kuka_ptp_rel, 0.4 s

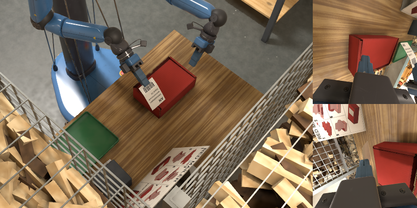R joints -20 -15 120 -24 -54 118, 504 -137 967, 82 -4 -57, -57 2 -82, 0. L joints 3 20 78 37 -97 -1, 560 105 910, 2 -59 -81, -7 -81 59, 0. Torso joints 747. Base. Camera 1129 -846 2503, -30 38 -87, 74 67 4

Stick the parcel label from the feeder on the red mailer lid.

R: PTP_REL {A1 -17.34, A2 5.71, A3 -5.15, A4 -12.87, A5 -8.69, A6 16.17}
R: GRIP(0.0)
L: PTP_REL {A1 0.00, A2 -0.06, A3 0.12, A4 0.01, A5 -0.04, A6 0.02}
